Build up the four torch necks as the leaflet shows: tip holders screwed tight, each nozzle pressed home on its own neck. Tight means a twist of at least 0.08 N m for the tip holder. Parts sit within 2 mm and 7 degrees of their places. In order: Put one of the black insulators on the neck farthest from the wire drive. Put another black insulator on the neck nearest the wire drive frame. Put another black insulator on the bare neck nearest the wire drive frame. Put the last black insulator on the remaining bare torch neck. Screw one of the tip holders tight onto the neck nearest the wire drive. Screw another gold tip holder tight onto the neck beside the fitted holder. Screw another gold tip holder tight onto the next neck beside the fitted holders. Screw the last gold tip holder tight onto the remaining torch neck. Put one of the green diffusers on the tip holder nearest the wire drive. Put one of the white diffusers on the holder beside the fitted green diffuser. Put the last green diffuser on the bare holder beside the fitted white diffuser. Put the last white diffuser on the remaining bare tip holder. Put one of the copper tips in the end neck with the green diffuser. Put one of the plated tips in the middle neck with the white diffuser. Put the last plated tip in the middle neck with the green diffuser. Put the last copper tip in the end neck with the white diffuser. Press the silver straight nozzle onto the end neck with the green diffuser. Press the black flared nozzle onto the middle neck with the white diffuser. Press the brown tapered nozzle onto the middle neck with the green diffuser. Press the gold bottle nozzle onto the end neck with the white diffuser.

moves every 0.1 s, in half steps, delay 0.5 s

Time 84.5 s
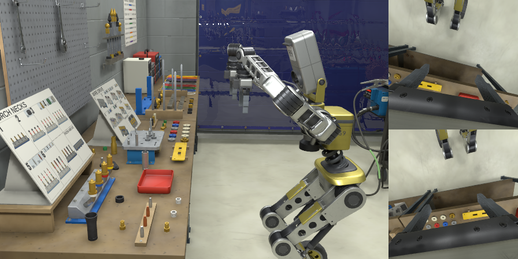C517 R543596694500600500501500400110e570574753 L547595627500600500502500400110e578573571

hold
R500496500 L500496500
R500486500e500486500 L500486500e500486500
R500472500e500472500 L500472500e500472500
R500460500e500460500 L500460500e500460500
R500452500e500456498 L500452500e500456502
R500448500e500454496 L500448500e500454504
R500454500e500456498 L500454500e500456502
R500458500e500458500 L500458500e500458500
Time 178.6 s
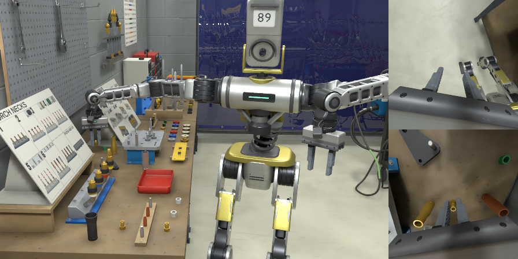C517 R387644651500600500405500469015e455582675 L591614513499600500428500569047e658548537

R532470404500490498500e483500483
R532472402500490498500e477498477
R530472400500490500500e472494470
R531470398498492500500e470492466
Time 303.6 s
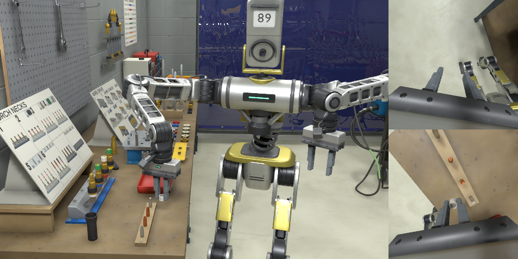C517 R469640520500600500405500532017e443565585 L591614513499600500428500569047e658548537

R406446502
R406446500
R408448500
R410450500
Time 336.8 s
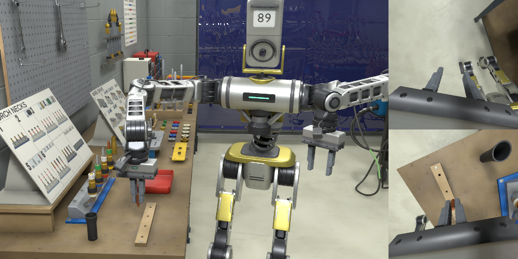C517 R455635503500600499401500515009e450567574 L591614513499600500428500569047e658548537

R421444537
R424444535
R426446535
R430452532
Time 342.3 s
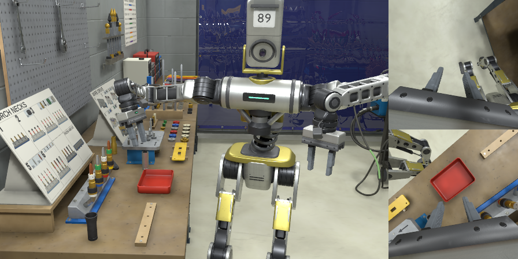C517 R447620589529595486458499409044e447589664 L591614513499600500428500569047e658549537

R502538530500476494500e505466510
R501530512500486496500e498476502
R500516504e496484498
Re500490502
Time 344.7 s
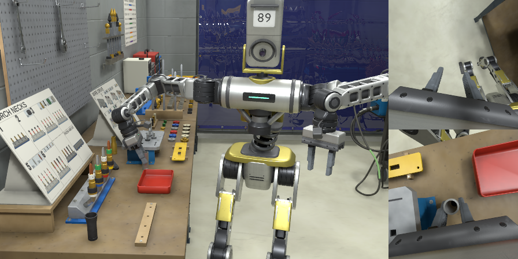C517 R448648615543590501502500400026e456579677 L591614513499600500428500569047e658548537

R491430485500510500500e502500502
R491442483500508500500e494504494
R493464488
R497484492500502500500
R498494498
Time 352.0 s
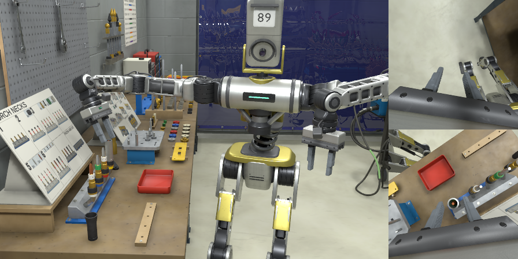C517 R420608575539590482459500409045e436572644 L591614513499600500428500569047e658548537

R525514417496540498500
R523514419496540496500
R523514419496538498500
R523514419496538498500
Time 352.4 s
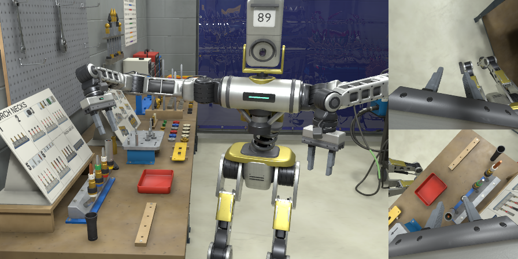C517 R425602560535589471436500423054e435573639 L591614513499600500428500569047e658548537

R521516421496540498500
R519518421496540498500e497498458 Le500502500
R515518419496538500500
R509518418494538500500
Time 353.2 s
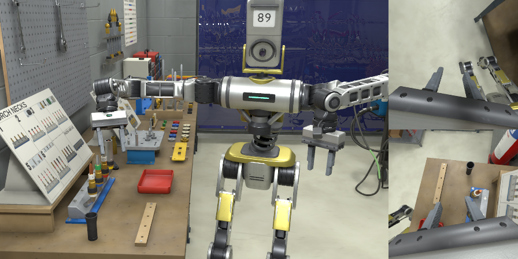C517 R434608528517586452405500467054e433574626 L591614513499600500428500569047e658548537

R479538428496540502500
R474540432496540502500
R470542436496540502500
R464548440496540502500
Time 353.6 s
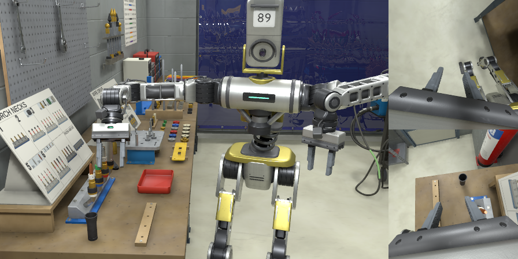C517 R434614509501585447400500498054e434575610 L591614513499600500428500569047e658548537

R467550454496536502500
R478550473496530502500e518512463
R487540491498520502500
R494522498500510502500
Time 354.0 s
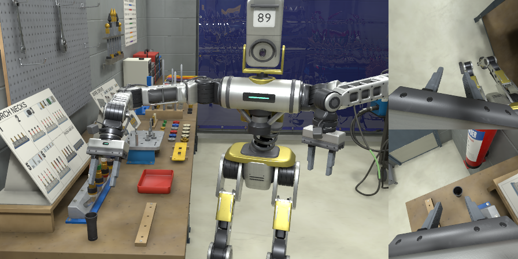C517 R429622494485583446404500527054e438578595 L591614513499600500428500569047e658548537

R498510500
hold
hold
R500500502
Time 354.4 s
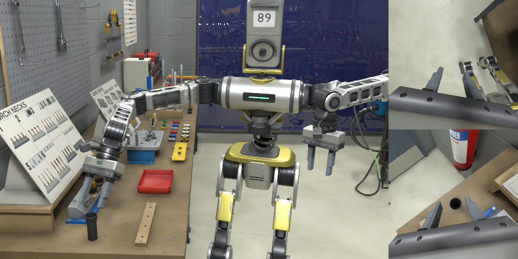C517 R425632487473582449412500547054e442581587 L591614513499600500428500569047e658548537

hold
R500508500
R500522500
R500540500
R498558502
R500564502
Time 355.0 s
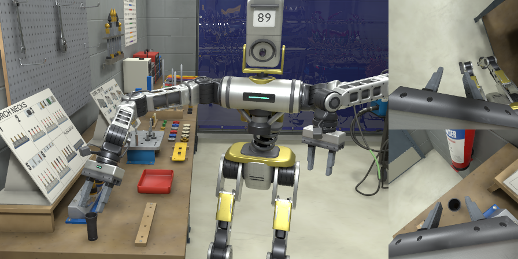C517 R424633487472582449412500548054e442582586 L591614513499600500428500569047e658548537

R500558502
R500542500
R500528500
R500514500
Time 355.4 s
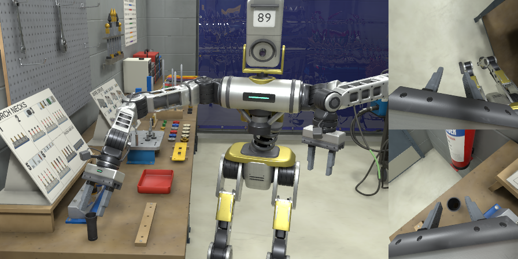C517 R424639487472582450412500548054e443585586 L591614513499600500428500569047e658548537

hold
hold
R500500500500500500460
R500500500500500500460
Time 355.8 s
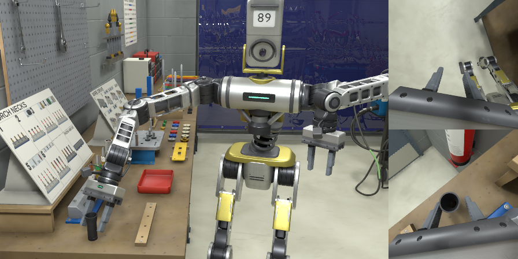C517 R424649487472582450412500548054e444588585 L591614513499600500428500569047e658548537

R500500500500500500460
R500500500500500500490
R500498500500500500490
R500482502500502500490
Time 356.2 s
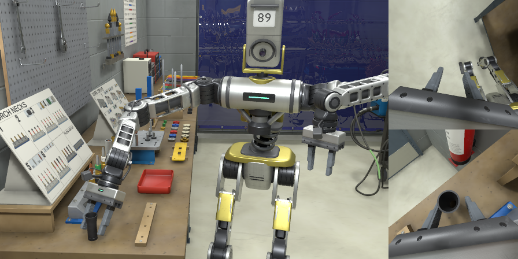C517 R424651487472582450412500548046e445589585 L591614513499600500428500569047e658548537

R502464506500506500500
R505444518500514500500
R508438531500518500500
R508448531500516500500
R507466522500510500500
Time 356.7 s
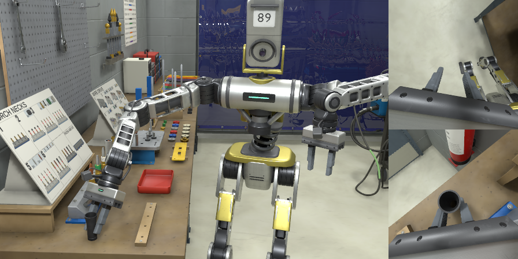C517 R424651487472582450413500549026e444589585 L591614513499600500428500569047e658548537

R505484512
R502496504500502500500
R500500500
hold
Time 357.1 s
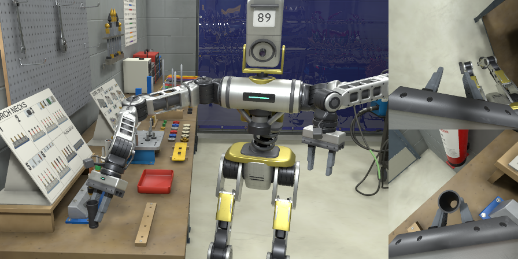C517 R425640492467582453418500557026e441584589 L591614513499600500428500569047e658548537

R502496500
R502478504500502500500
R505456508500506500500
R518438529500516500500
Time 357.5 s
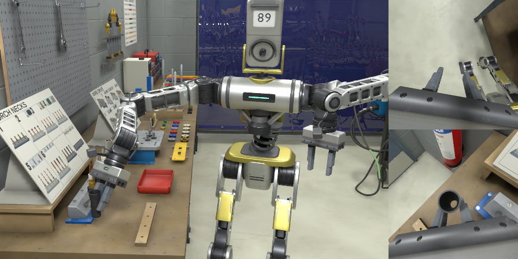C517 R426637494465582454420500560026e440583591 L591614513499600500428500569047e658548537

R531426552500524500500e486468525
R531424572500528500500e484466537
R527428586500530500500e483470543
R514436595500532500500
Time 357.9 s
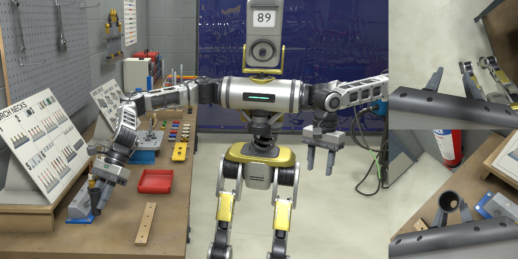C517 R426633495465582454421500561026e440582591 L591614513499600500428500569047e658548537

R498442602502532500500
R481450605502532500500
R471458606502532498500
R461464608500532498500
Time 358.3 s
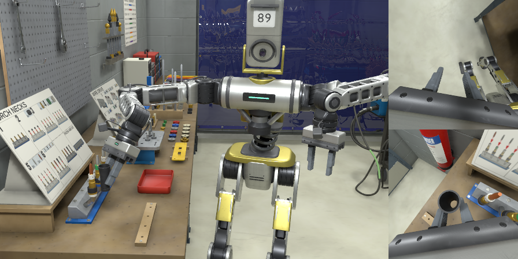C517 R433617509456581461434500575026e436575599 L591614513499600500428500569047e658548537

R455468607500530500500
R453468603502530500500
R458474598502530500500
R469498572500524500500
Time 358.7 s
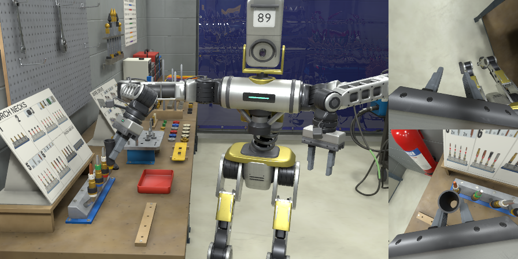C517 R430606530449582473453500588026e433572612 L591614513499600500428500569047e658549537

R481522543500516500500
R493524518502508500500
R498514504
R500506500
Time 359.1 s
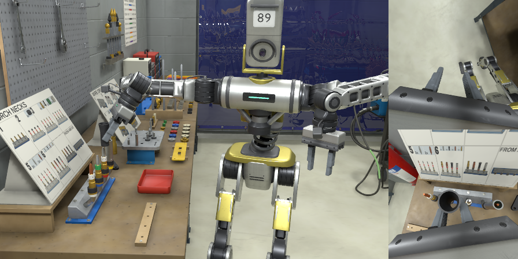C517 R421600550445582483471500596026e433572625 L591614513499600500428500569047e658549537

R500504500
hold
hold
hold
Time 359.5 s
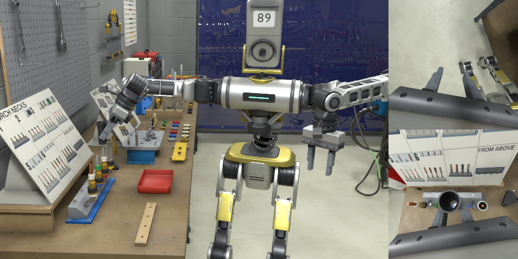C517 R418604558443582489480500598026e433573633 L591614513499600500428500569047e658549537

R502510500
R502522500
R502530500
R500530500
R500530500
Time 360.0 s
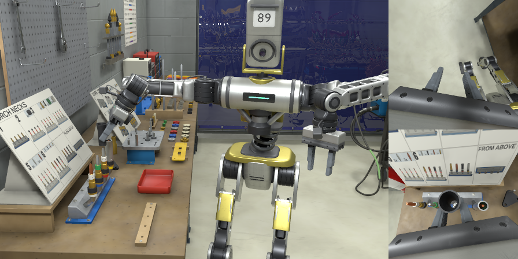C517 R418604558443582489480500598026e433573633 L591614513499600500428500569047e658548537

R500528500
R502524500
R502518502
R500514500
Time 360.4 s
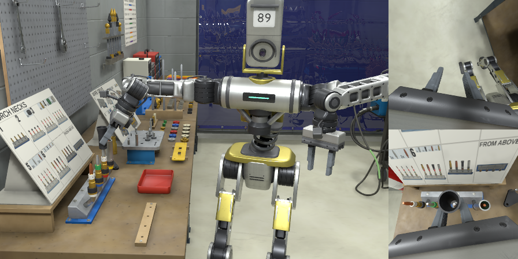C517 R418609558443582489480500598026e433574634 L591614513499600500428500569047e658548537

R500510500
hold
hold
hold
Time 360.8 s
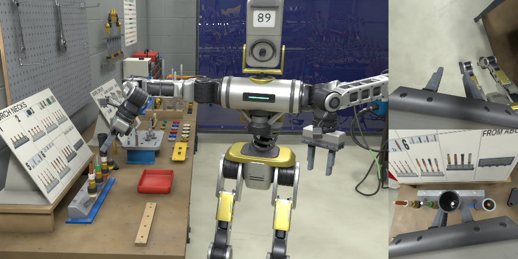C517 R418615558443582489480500598026e434574634 L591614513499600500428500569047e658548537

R500514500
R500526500
R500532500
R498530500
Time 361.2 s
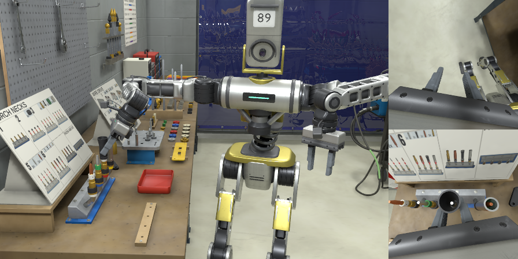C517 R418617558443582489480500598026e434574634 L591614513499600500428500569047e658548537

R498526500
R498524502
R496522500
R496524500
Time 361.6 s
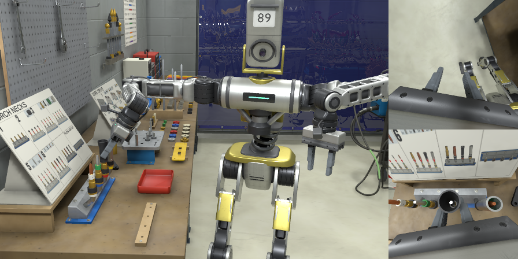C517 R418621558443582489480500598026e434575634 L591614513499600500428500569047e658548537

hold
hold
hold
R498506502
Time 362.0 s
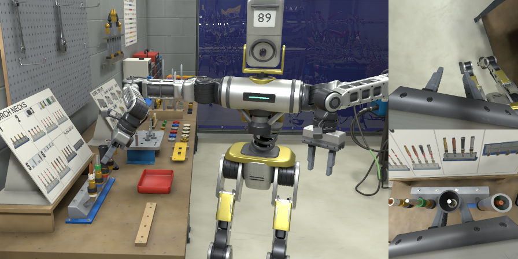C517 R418625558443581488480500598026e434575634 L591614513499600500428500569047e658548537

R500498502
hold
hold
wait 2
R500498502500502500528
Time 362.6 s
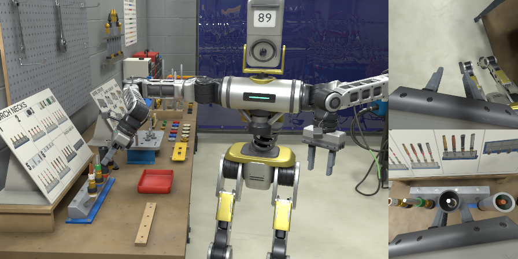C517 R418626558443581488480500598026e434575634 L591614513499600500428500569047e658549537

hold
hold
hold
R502490498
R502470500
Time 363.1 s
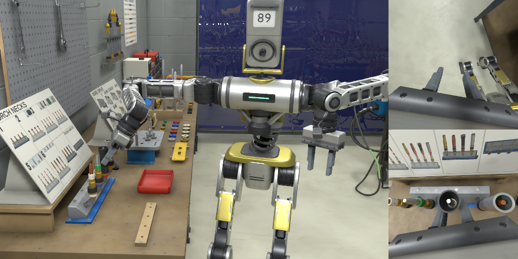C517 R418626558443582489480500598026e434575634 L591614513499600500428500569047e658548537

R500442500
R500416502500502500500
R495406516500506498491
R487414541500510496500
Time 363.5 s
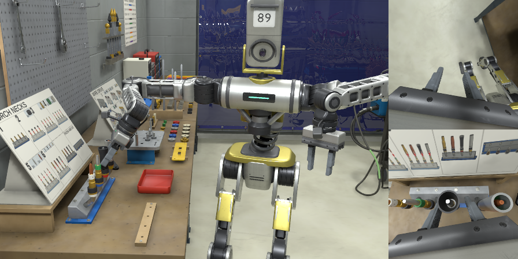C517 R418625558443582489481500598054e434575634 L591614513499600500428500569047e658548537

R479442571502512496500
R474480593502512496500e519504575
R469508602500514496500e530514590 Le500504500
R469522604500514496500
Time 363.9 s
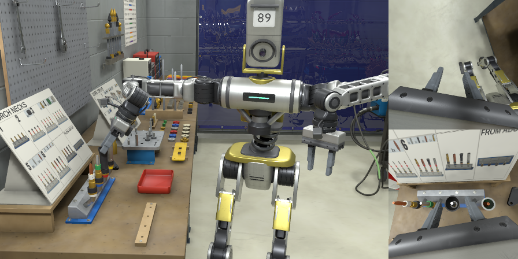C517 R418609559444582490483500598045e434574634 L591614513499600500428500569047e658548537

R467526602500514496500
R463528604500514496500
R457526601500514496500e551512573
R454526599500514494500e548514561
